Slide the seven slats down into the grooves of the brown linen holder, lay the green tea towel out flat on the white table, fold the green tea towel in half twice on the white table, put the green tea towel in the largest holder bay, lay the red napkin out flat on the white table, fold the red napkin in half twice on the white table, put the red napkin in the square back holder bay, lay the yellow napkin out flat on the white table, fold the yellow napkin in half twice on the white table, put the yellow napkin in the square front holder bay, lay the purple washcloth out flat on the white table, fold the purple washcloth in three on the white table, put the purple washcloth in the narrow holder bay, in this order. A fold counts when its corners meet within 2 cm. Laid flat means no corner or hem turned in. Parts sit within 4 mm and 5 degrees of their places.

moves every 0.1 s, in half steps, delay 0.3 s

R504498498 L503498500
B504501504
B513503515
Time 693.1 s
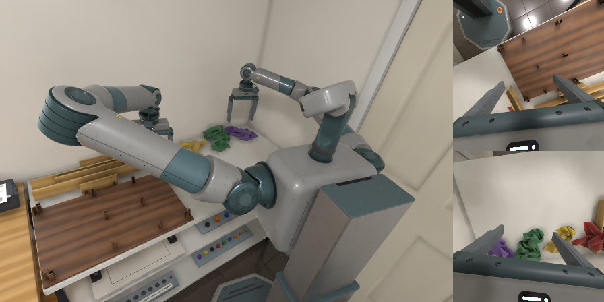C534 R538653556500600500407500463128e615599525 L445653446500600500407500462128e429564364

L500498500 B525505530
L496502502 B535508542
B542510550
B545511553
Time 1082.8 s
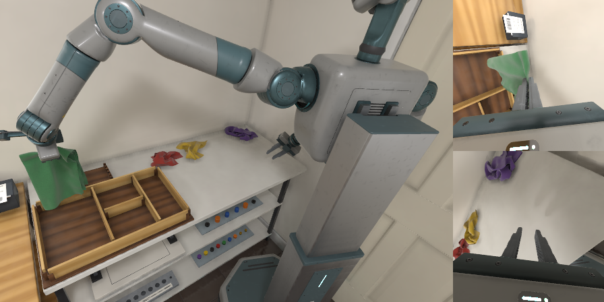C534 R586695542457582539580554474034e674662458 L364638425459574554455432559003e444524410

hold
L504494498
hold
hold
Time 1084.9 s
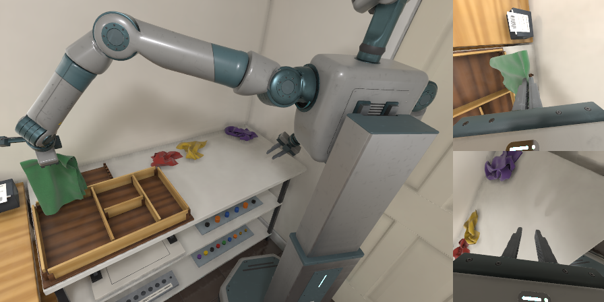C534 R586695542457582539580554474034e674662458 L360648427462578550452437562003e442533410

L514526485497500498500
L516526482
L517522481
L520524477498500499500
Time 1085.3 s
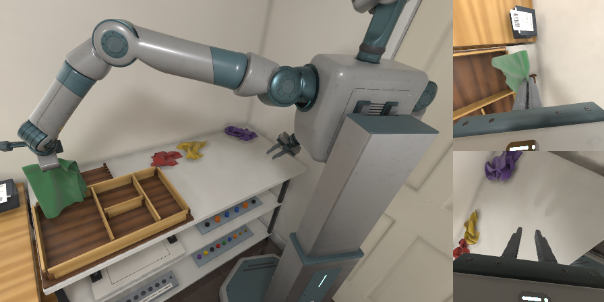C534 R586695542457582539580554474034e674662458 L360653426463579548452439563003e441536410

L520522477497500498500
L520524477
L520522477497500498500
L520522477
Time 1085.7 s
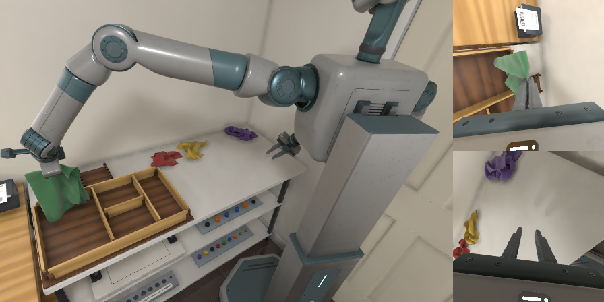C534 R586695542457582539580554474034e674662458 L363658423464580547451440564003e441539408

L518522476497500498500
L520522477
L520522477
L519520479498500499500
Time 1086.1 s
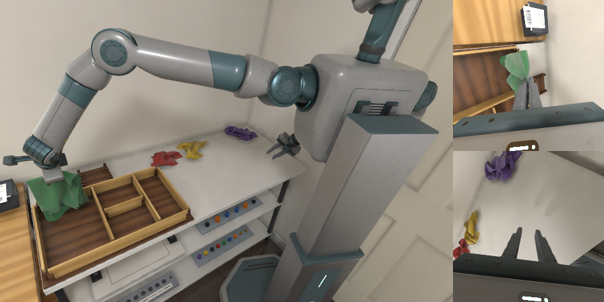C534 R586695542457582539580554474034e675662458 L365662420465581546451442565003e440541407

L515516484
L510510487
L507504490498498499500
hold
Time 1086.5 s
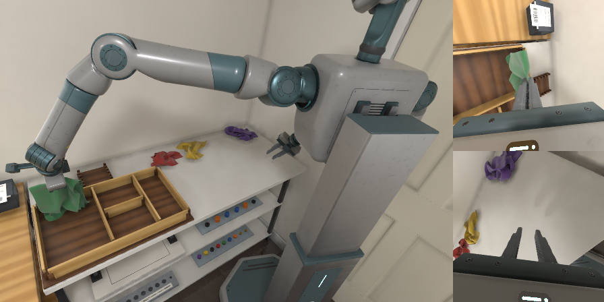C534 R586695542457582539580554474034e674662458 L368666417465582545450443565003e440543406

L504498498
hold
hold
hold
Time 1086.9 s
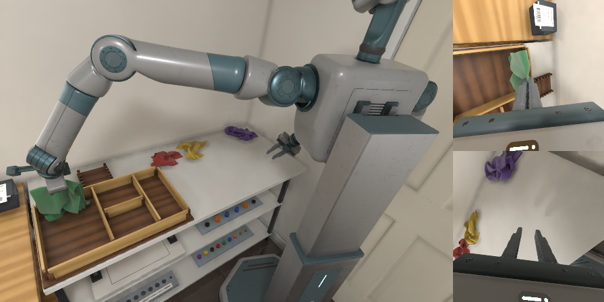C534 R586695542457582539580554474034e674662458 L369668415466583544449444565003e440544406

L503492500500502500500
L502488501498502499500
L496478505495504496500
L494470508492506497500
L492464511491506496500
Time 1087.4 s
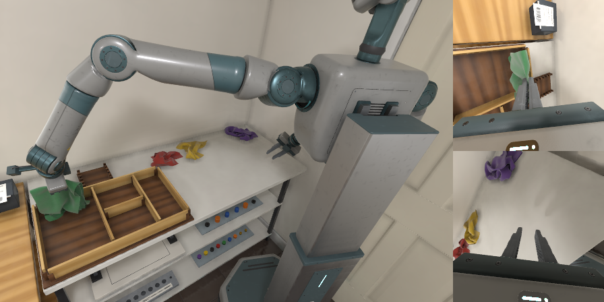C534 R586695542457582539580554474034e674662458 L369667415466583544449444566003e440544406

L493462512492508494500
L493460512490508493500
L493460512490508493500
L493460512489508494500
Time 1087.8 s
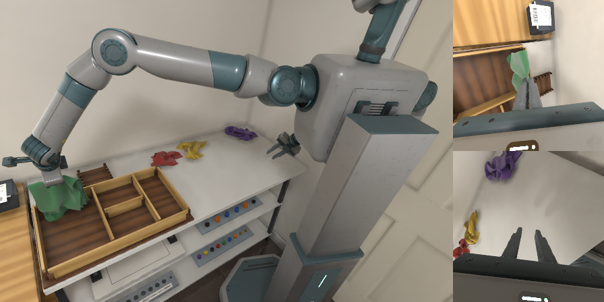C534 R586695542457582539580554474034e674662458 L367663417469585542450448569003e440541408

L492460514489508494500
L490460513488508493500
L489462514488508493500
L489464514486508492500
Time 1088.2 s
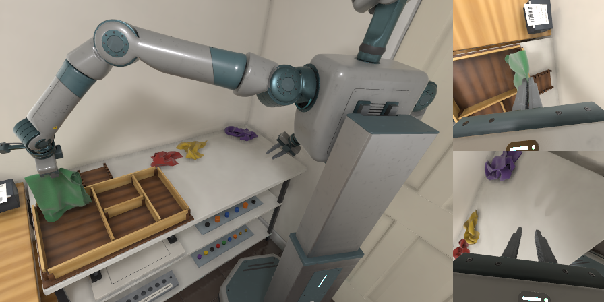C534 R586695542457582539580554474034e674662458 L365657419474589539452454574003e440537412

L489464517486508492500e499506544
L489464514488508493500e499512554
L492466514489508494500e498520562
L494472511491508496500e499522557
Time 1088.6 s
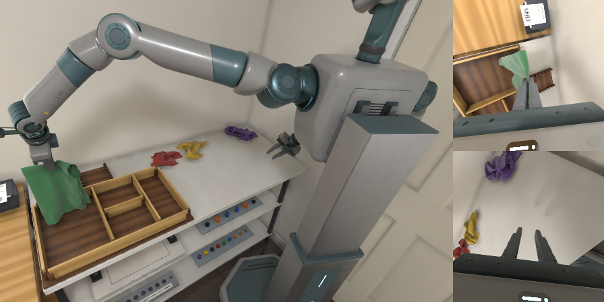C534 R586695542457582539580554474034e674662458 L363651422480592533453462580003e440535418

L496480509492506497500e498522546
L499486504e498518529
hold
L504496498
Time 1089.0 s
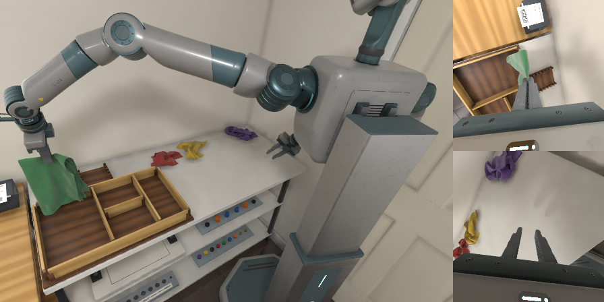C534 R586695542457582539580554474034e674663458 L361646424485595527456469584003e440537427

hold
hold
hold
hold
